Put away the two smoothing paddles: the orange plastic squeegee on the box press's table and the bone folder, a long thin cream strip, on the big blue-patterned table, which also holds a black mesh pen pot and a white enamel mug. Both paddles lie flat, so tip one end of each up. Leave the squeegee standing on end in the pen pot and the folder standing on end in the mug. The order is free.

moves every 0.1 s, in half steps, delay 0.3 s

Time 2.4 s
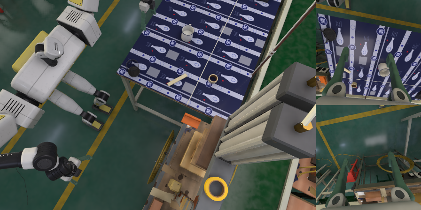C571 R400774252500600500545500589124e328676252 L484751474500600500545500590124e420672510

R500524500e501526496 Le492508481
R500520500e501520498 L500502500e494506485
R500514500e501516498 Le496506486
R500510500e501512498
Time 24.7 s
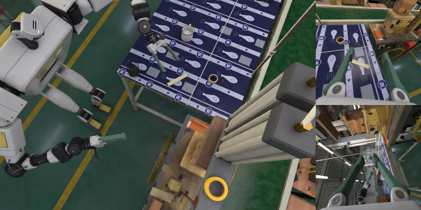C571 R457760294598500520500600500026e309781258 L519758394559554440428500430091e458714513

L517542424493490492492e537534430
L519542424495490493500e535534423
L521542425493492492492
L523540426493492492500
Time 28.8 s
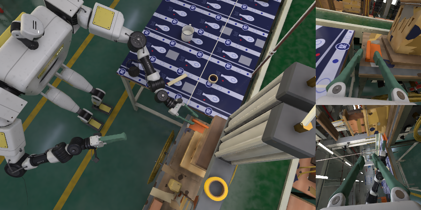C571 R457760294598500520500600500026e309781258 L557801326582531451448500414035e467747432

L500500500500500500465
hold
hold
hold
hold
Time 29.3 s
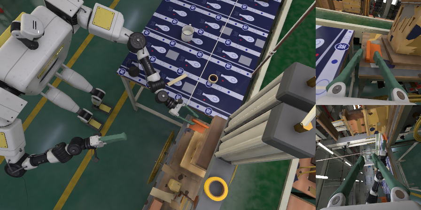C571 R457760294598500520500600500026e309781258 L558801326582531451449500414032e467748431

hold
hold
hold
hold
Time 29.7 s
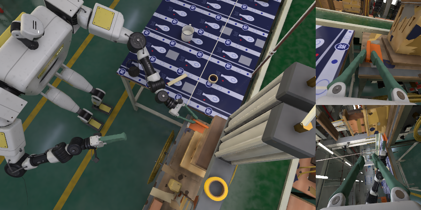C571 R457760294598500520500600500026e309781258 L558801326582531451449500414015e467748431

hold
L500496500
L500490500
L499484502
L498480503
L496476505
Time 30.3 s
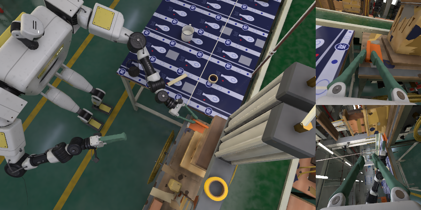C571 R457760294598500520500600500026e309781258 L558801326582531451449500414014e467747431

L492472507
L487470510
L484470513
L480472515
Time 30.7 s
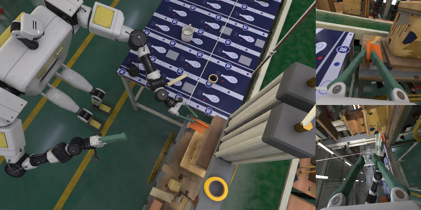C571 R457760294598500520500600500026e309781258 L557795327582531451449500414014e469744435

L480474520
L480478520
L482484516
L487488513
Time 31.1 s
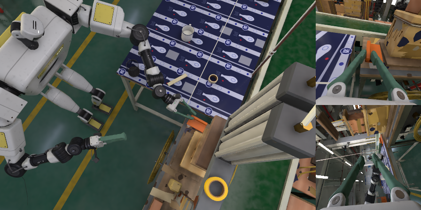C571 R457760294598500520500600500026e309781258 L552789331582531451449500414014e472741443

L491492508
hold
hold
hold
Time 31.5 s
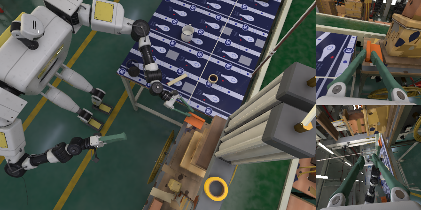C571 R457760294598500520500600500026e309781258 L549786333582531451449500414014e473740447

L499498502
L499496504
L499494507
L497492510500498503500
L496488515
L494484518501498506500
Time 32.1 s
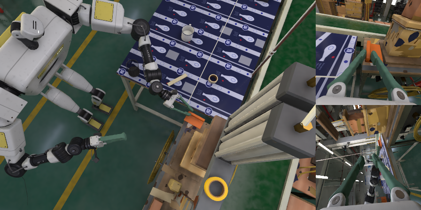C571 R457760294598500520500600500026e309781258 L549785334582531451449500414014e473740449

L493482522499496507500
L490482525500496510500
L488482529501496511500
L485478532502494514500
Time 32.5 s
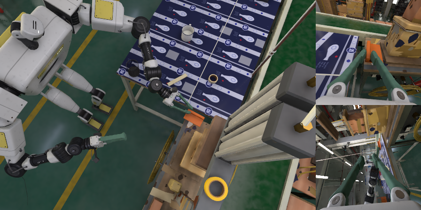C571 R457760294598500520500600500026e309781258 L548782338581534452450499413014e473739453

L484476536502492517500
L481474541502492517500
L478474544502490520500e500500516
L474474546501490521500
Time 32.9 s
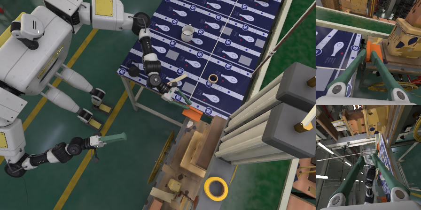C571 R457760294598500520500600500026e309781258 L545779343580540455453495412014e474738458

L473474547503490522500e501498496
L471476546503490522500e506478487
L467476548503488525500e514450486
L463476553503486528500e517430488
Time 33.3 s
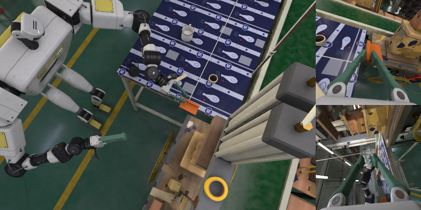C571 R457760294598500520500600500026e309781258 L540773353576551460460490409014e473738462

L461478553503486528500e515422494
L460478550505488527500e512410501
L459480549505488527500e507390513
L455482554505486529500e501382521
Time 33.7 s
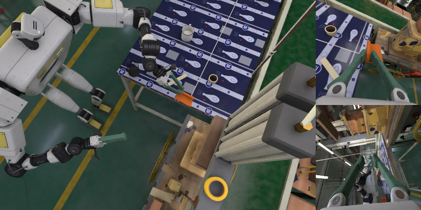C571 R457760294598500520500600500026e309781258 L533767364569564466469484406014e475730462

L450480557504486531500e493388528
Re500502500 L447482560502486532500e487402533
L443482562504486534500e482414532
L439484561504486534500e481430531
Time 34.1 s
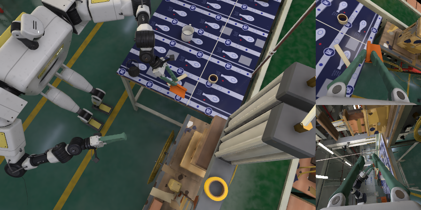C571 R457760294598500520500600500026e309781258 L524763375559576473481481404014e477708466

L438484556502486532500e480440532
L437488554502486532500e477444535
L437488554504486534500e478452531
L438490553504486534500e478458531
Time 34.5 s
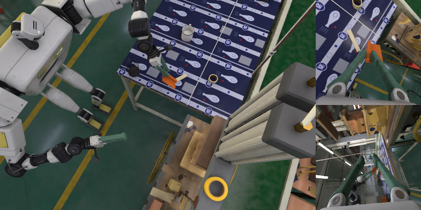C571 R457760294598500520500600500026e309781258 L511759388543588480496480402014e473690473

L439492549502488532500e475458531
L438492546502488530500e474460533
L438494543502488530500e474464530
L442494538502488530500e475466526
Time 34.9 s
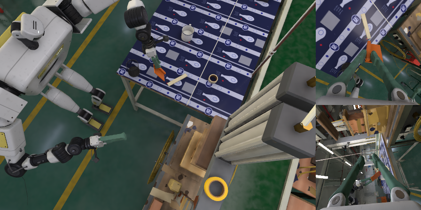C571 R457760294598500520500600500026e309781258 L496756401521597485512483402014e467678483

L443496534502488527500e479476524
L448496530501490524500e484488523
L451498527501490524500e490500523
L452500526503492522500
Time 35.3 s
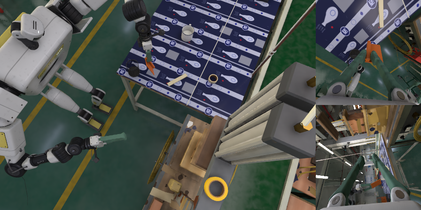C571 R457760294598500520500600500026e309781258 L483754410501599488524488404014e461671490

L454500522502492520500
L458500518501492518500
L462500516500494516500
L466502514500494513500
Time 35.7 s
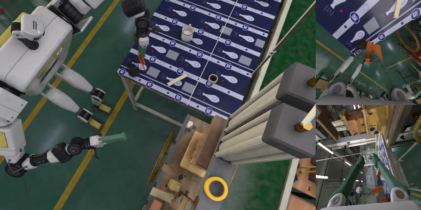C571 R457760294598500520500600500026e309781258 L472754416486598488533493406014e460672494

L470502512501494511500
L474502510501496508500
L477502507501498508500
L479502504
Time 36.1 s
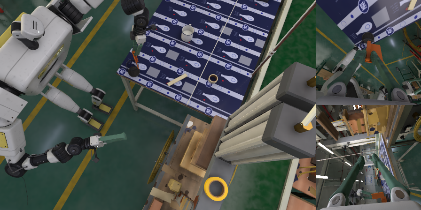C571 R457760294598500520500600500026e309781258 L464754420476596487538497408014e459675498

L483502505500500503500
L486502504
L490500503
L494500501
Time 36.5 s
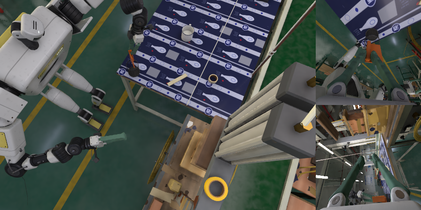C571 R457760294598500520500600500026e309781258 L460755421472595488540500408014e459676500

L497500500
L497500500
hold
L500500500
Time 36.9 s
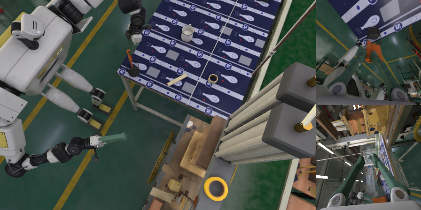C571 R457760294598500520500600500026e310781258 L457755422472595488540500408014e458677501

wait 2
L500502500
L500504500
L503508500498500499500e498500506
L503512500e498502509
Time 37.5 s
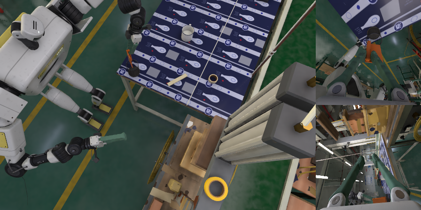C571 R457760294598500520500600500026e309781258 L457755422472595488540500408014e458677501

L500514500e501506506
L500518500e502508504
L500520500
L500522500
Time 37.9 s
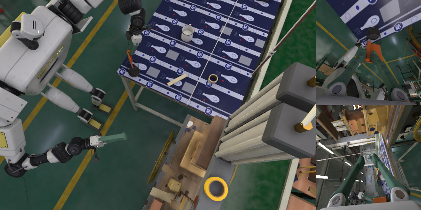C571 R457760294598500520500600500026e309781258 L457758422472595487540499408014e458677502

L500524500
L500526500
L502528501498498499500
L502528501
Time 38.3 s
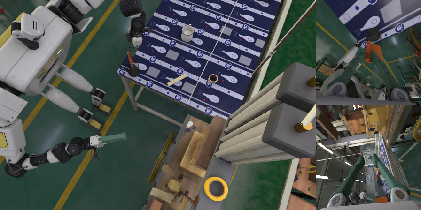C571 R457760294598500520500600500026e310781258 L457763422472595487540499408014e459680501

L500528500
L501528498
L500528500
L500526500
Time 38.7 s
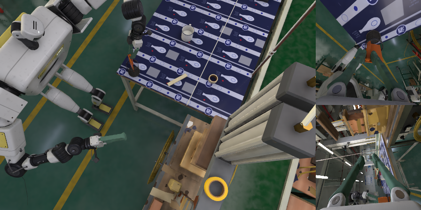C571 R457760294598500520500600500026e309781258 L458769422473595486540499409014e460683502

L498526499e504506495
L500524500
L500520500
L500516500
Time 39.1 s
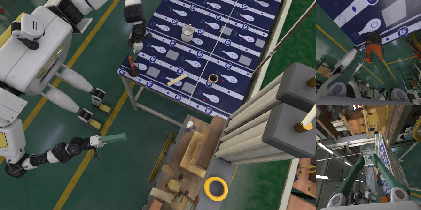C571 R457760294598500520500600500026e309781258 L458775421473595487540499409014e462686501

L500514500
L500510500
L500506500
L500504500
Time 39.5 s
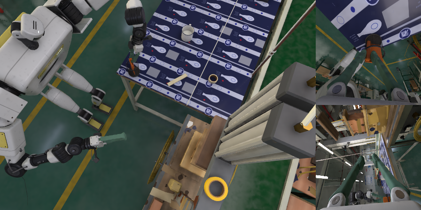C571 R457760294598500520500600500026e309781258 L458779422473595486540499409014e462687501

hold
hold
L500500500500500500514
L500500500500500500512
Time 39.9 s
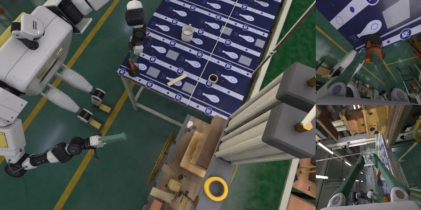C571 R457760294598500520500600500026e309781258 L458780421473595486540498409014e462688501

hold
hold
hold
hold
L500498500
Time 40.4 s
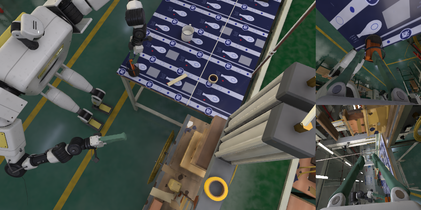C571 R457760294598500520500600500026e309781258 L458780421473595486540498409027e462688501

L500496500
L502492501
L502488501
L503484500
L504482498
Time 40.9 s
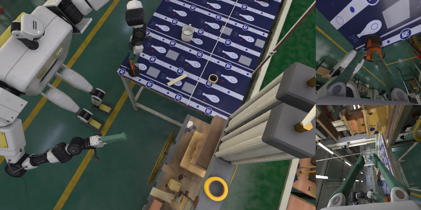C571 R457760294598500520500600500026e309781258 L458779422473595486540499409027e462688501

L507480498
L511478499
L516478500
L518478496
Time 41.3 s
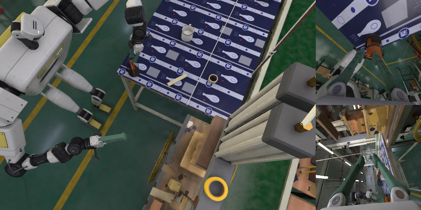C571 R457760294598500520500600500026e309781258 L458776421473595486540498409027e462686502

L524480496501500498500e501482486
L528482494e502480481
L535486492502498497500
L540488491504498495504
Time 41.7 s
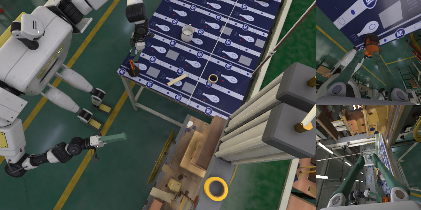C571 R457760294598500520500600500026e309781258 L462771421473595486540498409027e462683500

L547492489504498495500
L553498488502498494506
L558502487503498492500
L562506486503496492500e512488459
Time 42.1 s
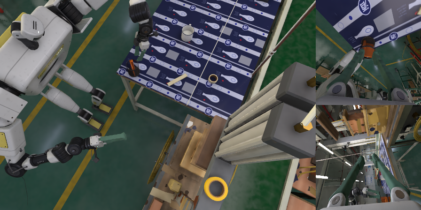C571 R457760294598500520500600500026e309781258 L469768419475596488541499409027e463681496

L566512484505496491500
L571514485505496491504
L574520484505496491500
L576524481505496491500
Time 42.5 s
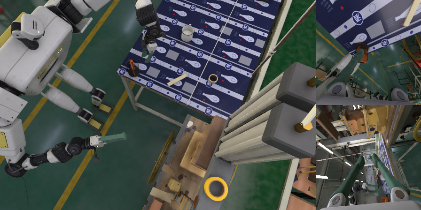C571 R457760294598500520500600500026e309781258 L481768417479597490543500410033e465679488

L576526481505496491500
L575528483503496490504e513506444
L574532484503496490500
L571532485504496488500
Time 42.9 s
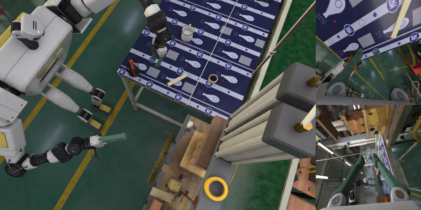C571 R457760294598500520500600500026e310781258 L500773412485599493546500411037e470680474

L567534486505496491500
L564534487505498491504
L560532486505498491500
L554530487503498492500
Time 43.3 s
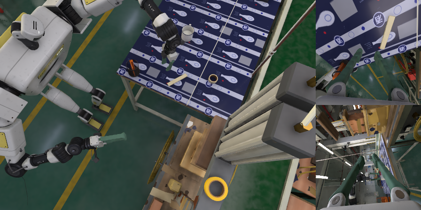C571 R457760294598500520500600500026e310781258 L515780409492600496548500413041e473683461

L547528489502498494500
L543528491502498494500
L539526493502498494500
L532522495502498494500
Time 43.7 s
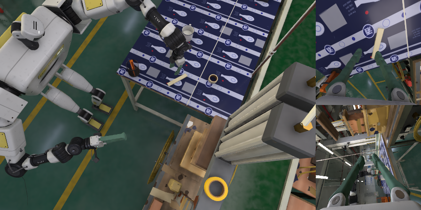C571 R457760294598500520500600500026e310781258 L528787406496600498550501413045e475689448

L527518495
L522516497
L520514498
L514512498
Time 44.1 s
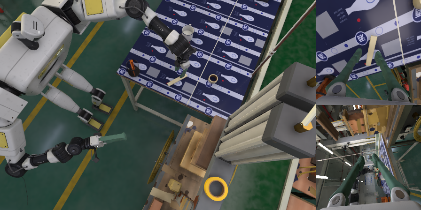C571 R457760294598500520500600500026e310781258 L535791405499600500551500414045e475694442

L508506499
L506502499
hold
hold
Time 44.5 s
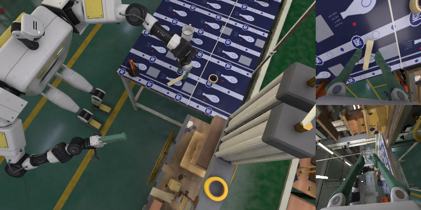C571 R457760294598500520500600500026e310781258 L540795404500600500551500414045e475699435

hold
L500504500
L500508500
L500512500
L501514498500500500497
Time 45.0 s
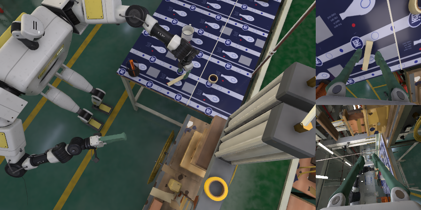C571 R457760294598500520500600500026e310781258 L540795404500600500551500414045e474699435

L501518498
L500522500500500500496
L499524502
L500522500
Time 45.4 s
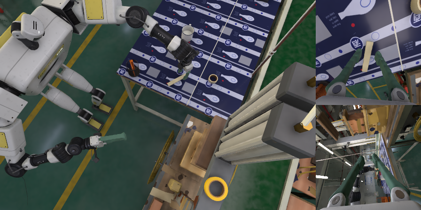C571 R457760294598500520500600500026e310781258 L540798404500600500551500414043e475701434

L500520500
L500518500
L502512501
L501508498
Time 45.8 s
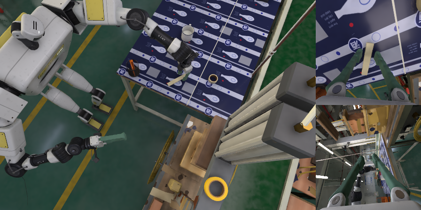C571 R457760294598500520500600500026e310781258 L540803404500600500551500414041e475704434

L500504500
hold
hold
hold
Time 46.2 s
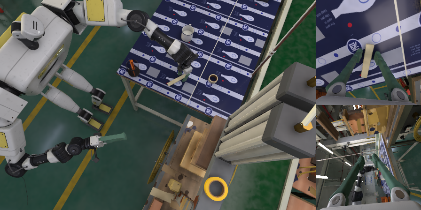C571 R457760294598500520500600500026e310781258 L540805404500600500551500414041e475706434

L500500500500500500460
hold
hold
hold
hold
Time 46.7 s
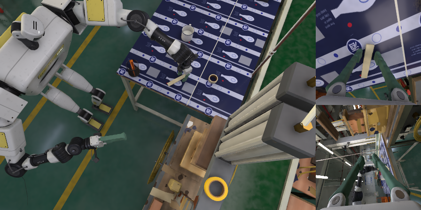C571 R457760294598500520500600500026e310781258 L540805404500600500551500414040e475706434

hold
hold
hold
hold
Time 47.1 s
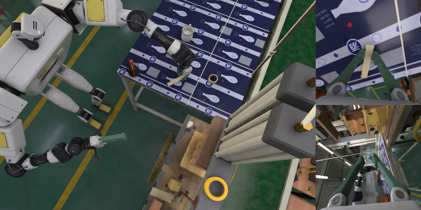C571 R457760294598500520500600500026e310781258 L540805404500600500551500414025e475706434

hold
L500494500
L500488500
L499482502
L498476503
L499468507
